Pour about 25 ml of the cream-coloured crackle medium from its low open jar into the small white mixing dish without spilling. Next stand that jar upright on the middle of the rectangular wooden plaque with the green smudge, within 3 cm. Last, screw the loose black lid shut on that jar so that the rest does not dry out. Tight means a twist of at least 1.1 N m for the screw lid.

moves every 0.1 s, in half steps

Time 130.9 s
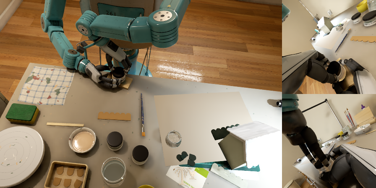C557 R487674386597521515517492402047t516516624i521577626m504578626e399671464 L487666389505600501405505530045t520477627i519414626m503421629e526601377

hold
hold
hold
hold
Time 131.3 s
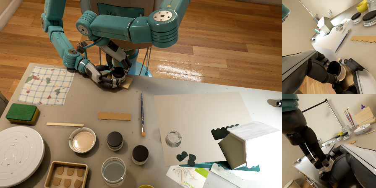C557 R487674386597521515517492402047t516516624i521577626m504578626e399671464 L487666389505600501405505530045t520477627i519414626m503421629e526601377

Rt498528493
L500502496498502499500t497485498i501510500m501503500
L500502496498498499500t499498500i500502500m500501500
L500500496498492499500t500501500i500499500m500499500
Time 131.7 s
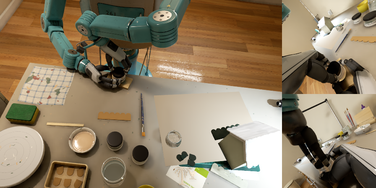C557 R487674386597521515517492402047t516516624i521577626m504578626e399671463 L487666388505600500404505529046t521479628i519414626m503421629e525601377

L501496494498482499500t499501499i501498500m500498499
L502492492499474497500t498510499i502496499m501509496e500492500
L500488491499470497500t496513499i502504499m502515495e497488501
L499486493498470499500t498497500i501512500m502516496e497490501
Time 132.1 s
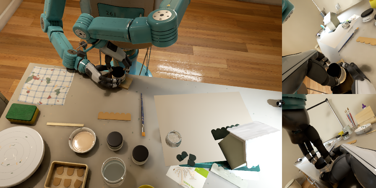C557 R487673386597521516518492402047t515516624i522577626m504578626e399671463 L487665387507600501401507512055t518488627i520413625m503425626e525600377

L499488493498470499500t498486499i500516499m501515495
L499492493498476499500t499486499i500510499m501513496
L498496495498486499500t501490498i500506499m501515496
Lt500502499i500499500m501512498
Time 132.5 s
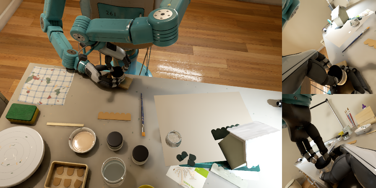C557 R486673386597520516518492402047t515516624i522577626m504578626e399671463 L488663386507600501400507496037t515480626i521427625m504429626e525600377

Lt500506499i500496500m500511497
Lt500510500i500493501m500509498
Lt500506500i500500501m500497499
Lt500504499i500495500m500491500
